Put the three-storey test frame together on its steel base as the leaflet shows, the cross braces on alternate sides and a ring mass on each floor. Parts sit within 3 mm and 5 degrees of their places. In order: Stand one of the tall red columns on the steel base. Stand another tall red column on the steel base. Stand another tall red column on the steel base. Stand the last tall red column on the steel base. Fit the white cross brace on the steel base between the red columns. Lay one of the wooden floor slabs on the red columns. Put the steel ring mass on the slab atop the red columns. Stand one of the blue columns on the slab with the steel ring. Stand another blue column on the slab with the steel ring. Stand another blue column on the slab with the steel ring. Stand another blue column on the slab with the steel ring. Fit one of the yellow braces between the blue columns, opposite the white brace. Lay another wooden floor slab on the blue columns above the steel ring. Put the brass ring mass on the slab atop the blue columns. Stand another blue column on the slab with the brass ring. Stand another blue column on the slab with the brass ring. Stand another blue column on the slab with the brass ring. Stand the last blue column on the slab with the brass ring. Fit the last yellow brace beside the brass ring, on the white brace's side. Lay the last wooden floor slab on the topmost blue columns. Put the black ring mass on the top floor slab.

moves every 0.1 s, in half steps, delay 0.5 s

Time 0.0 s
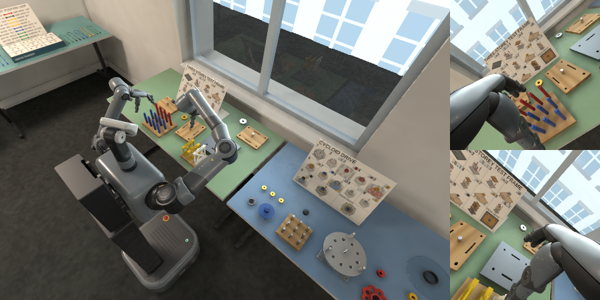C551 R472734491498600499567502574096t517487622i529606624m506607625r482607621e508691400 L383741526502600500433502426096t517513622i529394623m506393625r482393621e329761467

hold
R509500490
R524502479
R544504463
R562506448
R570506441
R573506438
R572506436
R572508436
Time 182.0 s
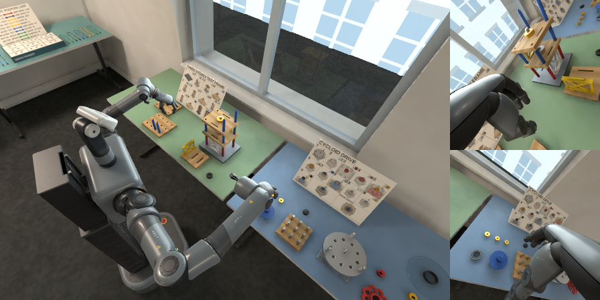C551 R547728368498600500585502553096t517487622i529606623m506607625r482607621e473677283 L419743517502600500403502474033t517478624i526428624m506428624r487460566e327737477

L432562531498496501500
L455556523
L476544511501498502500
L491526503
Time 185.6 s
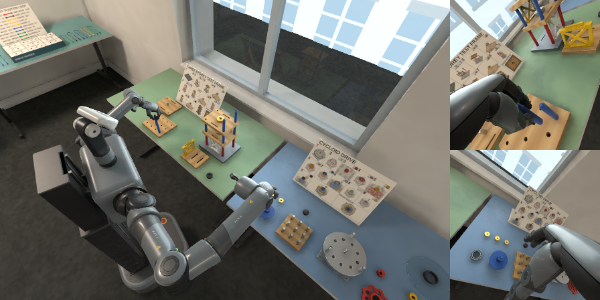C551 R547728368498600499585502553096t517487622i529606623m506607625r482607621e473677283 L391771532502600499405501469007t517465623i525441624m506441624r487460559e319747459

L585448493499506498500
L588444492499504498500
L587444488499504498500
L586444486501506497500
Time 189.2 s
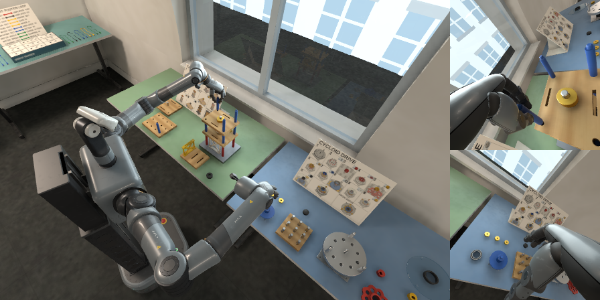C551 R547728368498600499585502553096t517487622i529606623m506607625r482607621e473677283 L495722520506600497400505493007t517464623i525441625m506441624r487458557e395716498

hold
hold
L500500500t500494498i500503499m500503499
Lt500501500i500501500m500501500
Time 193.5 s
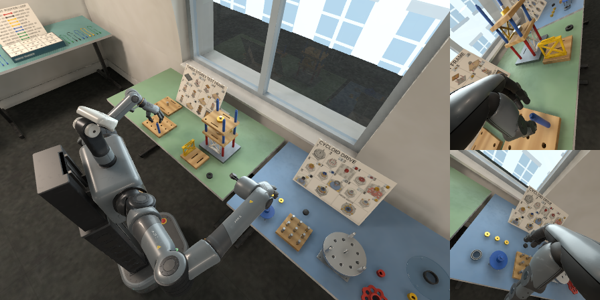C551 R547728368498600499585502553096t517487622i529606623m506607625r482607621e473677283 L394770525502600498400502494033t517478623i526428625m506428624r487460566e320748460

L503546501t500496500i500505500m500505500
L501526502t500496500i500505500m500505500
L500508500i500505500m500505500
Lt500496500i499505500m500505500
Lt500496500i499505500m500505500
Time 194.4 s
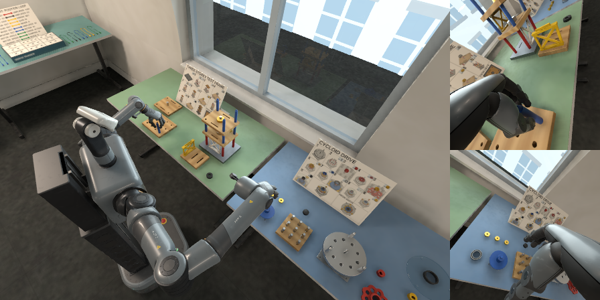C551 R547728368498600499585502553096t517487622i529606623m506607625r482607621e473677283 L394783526501600498400501494020t517472624i525436625m506436624r487460566e321751457

Lt501491497i500503498m500502498r500500498
Lt502485495i500504497m500503497r500500497
Lm500505498
L499492498i499507498r500500497
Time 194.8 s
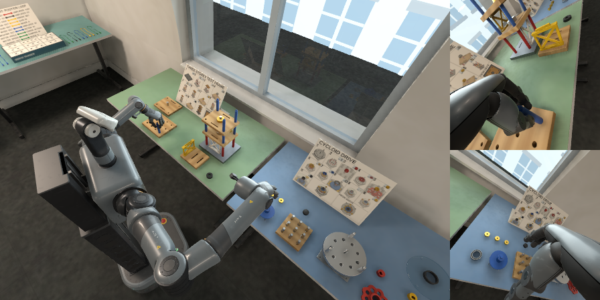C551 R547728368498600499585502553096t517487622i529606623m506607625r482607621e473677283 L394783525501600498400501494010t517468624i525441625m506442625r487460566e321751457

L497482499502500499500r500500497
L499470498t501489497
L505462496500502500500m500506497r500500497
L519450493500504500500
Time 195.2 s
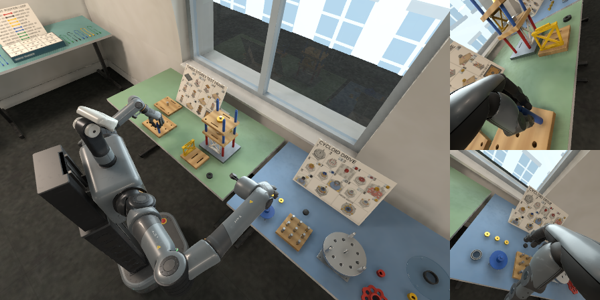C551 R547728368498600499585502553096t517487622i529606623m506607625r482607621e473677283 L394783526501600498400501494008t517467623i524442625m506442624r487460565e321751457

L533440490500506500500
L538444488498508501500m500505498r500499498
L540454488500508500500
L525476493500504500500
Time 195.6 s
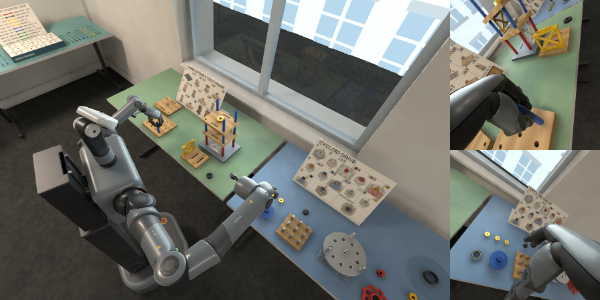C551 R547728368498600499585502553096t517487622i529606623m506607625r482607621e473677283 L394780525502600499400502493007t517466623i524442625m506442624r487460561e321750457

L508492497r500499499
hold
hold
L525482493500504500500r500499499
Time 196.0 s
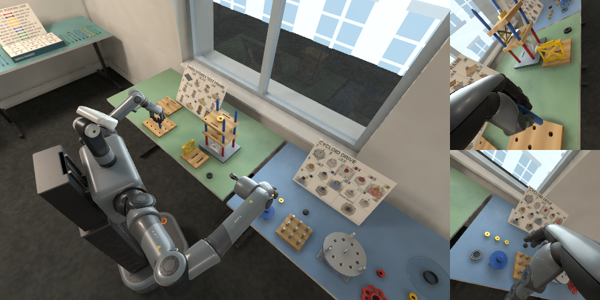C551 R547728368498600499585502553096t517487622i529606623m506607625r482607621e473677283 L400768523502600499400502498007t517467623i524443625m506443624r487460559e322747463

L553462487500508500500
L572446481499512498500
L580440475499514498500e548484557
L584438474499516498500
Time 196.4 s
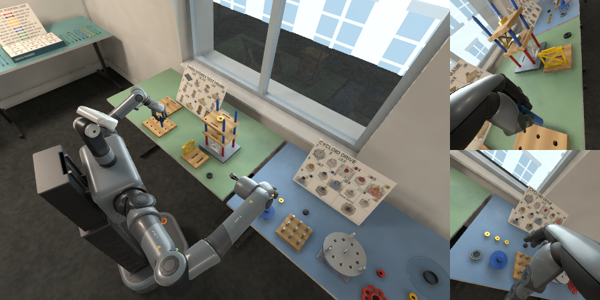C551 R547728368498600499585502553096t517487622i529606623m506607625r482607621e473677283 L403765522501600499400501500007t517466623i524443625m506443624r487458557e323747465

L585440476499516498500
L585440476499514498500
L586438478501514497500
L589438476501516497500
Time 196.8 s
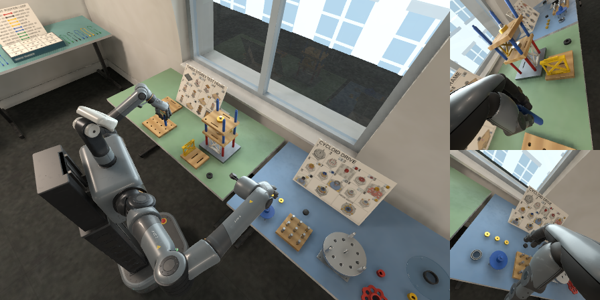C551 R547728368498600499585502553096t517487622i529606623m506607625r482607621e473677283 L413758520502600499400502505007t517466623i524443625m506443624r486457557e328745472

L593438475499516498500
L595438474499514496500
L595438474499514496500
L593440475499516496500
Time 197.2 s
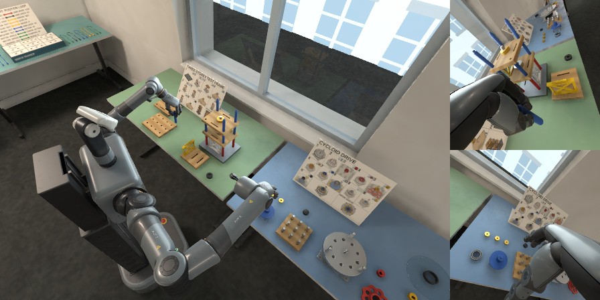C551 R547728368498600499585502553096t517487622i529606623m506607625r482607621e473677283 L432744515502600498401502517007t517466623i524443625m506443624r486457556e340738486

L590442474499516496500
L586452473499514496500
L579468476501514497500
L550498484501510497500
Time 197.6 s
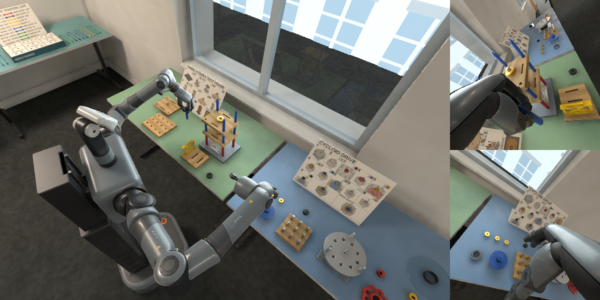C551 R547728368498600499585502553096t517487622i529606623m506607625r482607621e473677283 L452731509502600498404503528007t517466623i524443625m506443624r486457556e358729497

L519522493
L502522499
hold
hold
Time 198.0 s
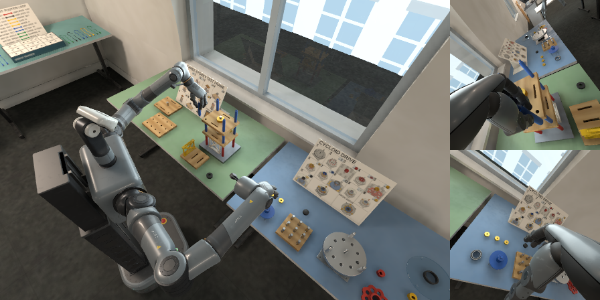C551 R547728368498600499585502553096t517487622i529606623m506607625r482607621e473677283 L471719504503600496408504539007t517466623i524443625m506443624r486457556e379720501

hold
hold
hold
L499504498
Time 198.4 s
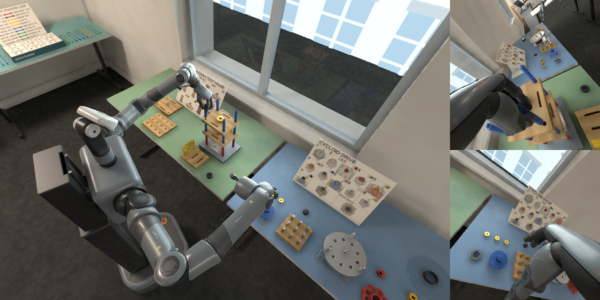C551 R547728368498600499585502553096t517487622i529606623m506607625r482607621e473677283 L478720502503600497410504543007t517466623i524443625m506443624r486457556e384720500

L499508496
L499514498
L500518500
L500518500
